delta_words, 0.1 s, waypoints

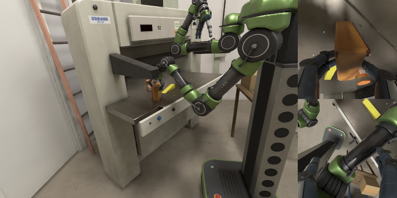R 378 -6 1069, -1 100 -1, -23 0 97, 126, tips 0 -75 146, 12 74 147, -12 74 147. L 22 318 1042, -7 91 42, -95 -19 24, 40, tips 0 28 144, 12 -31 146, -12 -29 146. Camera 1314, -4 36 93, 99 11 0

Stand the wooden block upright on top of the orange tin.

R right 0 tipaway 0 L right 1 up 10 tipaway 0 close 15t500472489i500528491m500525492
